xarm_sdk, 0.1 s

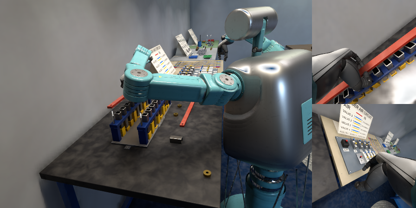R 519 -304 222, -1 0 -100, 94 -34 -1, 28, tips 15 17 124, 15 76 126, 6 44 74. L 542 382 164, 4 -12 -99, -81 -59 4, 9, tips 18 -30 107, 18 -62 108, 6 -45 63. Base. Camera -343 810 502, 77 -50 -39, -57 -82 -8
right.set_servo_cartesian([518.5, -303.6, 221.5, -179.6, 0.0, 70.1])
right.set_gripper_position(248)
right.move_thumb(15.4, 17.0, 124.0)
right.move_index(15.1, 76.1, 125.7)
right.move_middle(6.3, 43.8, 74.0)
left.set_servo_cartesian([542.4, 381.6, 164.2, 177.9, -6.8, -53.4])
left.set_gripper_position(77)
left.move_thumb(18.0, -29.8, 106.8)
left.move_index(18.0, -62.3, 108.4)
left.move_middle(6.4, -44.8, 62.7)
base.move(0.0, 0.0, 0.0)

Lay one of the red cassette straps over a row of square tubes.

right.set_servo_cartesian([518.5, -303.7, 221.4, -179.6, 0.0, 70.1])
right.set_gripper_position(245)
right.move_thumb(15.3, 17.0, 124.0)
right.move_index(15.1, 75.9, 125.7)
right.move_middle(6.3, 43.5, 73.8)
left.set_servo_cartesian([542.3, 381.6, 162.2, 177.5, -6.5, -53.4])
left.set_gripper_position(0)
left.move_thumb(18.3, -38.1, 102.3)
left.move_index(20.0, -51.1, 102.8)
